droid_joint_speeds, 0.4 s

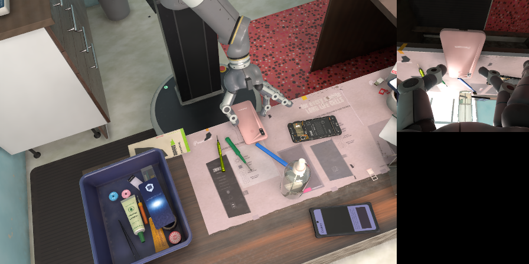R joints 28 54 35 143 46 -51 -119, 469 44 36, 44 -1 -90, 0 100 0, 72, tips 0 -49 176, 30 124 157, 0 46 178, -30 125 157. Torso joints 806. Camera 998 -197 930, -51 7 -86, 31 95 -11

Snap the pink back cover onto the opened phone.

[0.00, 0.09, -0.02, -0.03, -0.03, -0.06, 0.02, 0.53, 0.000, 0.000, 0.000, 0.000, 0.000, 0.000, 0.000, 0.000, 0.000, 0.000, 0.000, 0.000, 0.000]
